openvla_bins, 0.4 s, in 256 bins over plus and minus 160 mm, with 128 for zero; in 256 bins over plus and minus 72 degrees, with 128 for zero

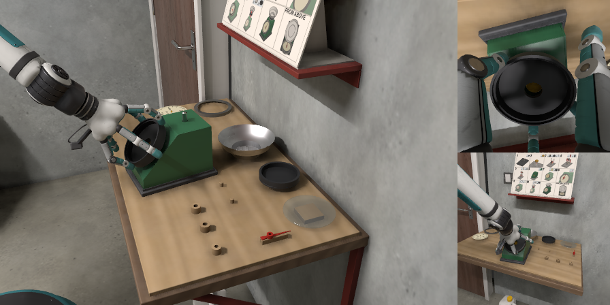R -216 -31 1014, 63 44 65, 37 -90 25, 120, tips 0 -69 147, 99 -32 141, 40 54 147, -40 54 147, -93 -30 144. Base. Camera 604, -1 -87 -50

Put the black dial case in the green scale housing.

128 128 129 128 128 128 169 128 128 128 128 128 128 128 128 128 128 128 128 128 128 128 128 128 128
